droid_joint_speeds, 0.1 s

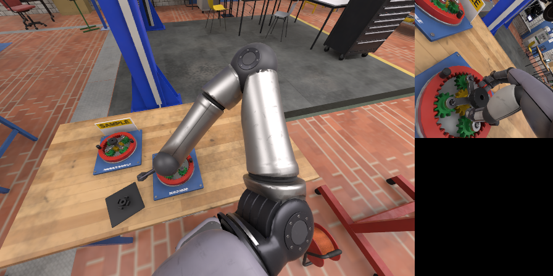R joints 129 28 43 137 62 69 -48, 398 -72 77, -1 0 -100, 93 -36 -1, 45, tips 13 11 105, 20 68 105, 5 67 105, -8 34 55. Torso joints 787. Base. Head -35 54. Camera 111 -43 590, 48 -34 -81, -57 -82 0

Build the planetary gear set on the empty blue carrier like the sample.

[0.50, 0.51, -0.82, -0.11, -0.61, -1.87, -2.04, 0.45, 0.000, 0.000, 0.000, 0.000, 0.000, 0.000, 0.000, 0.000, 0.000, 0.000, 0.000, 0.000, 0.000, 0.000, 0.000, 0.00, 0.00, 0.00]
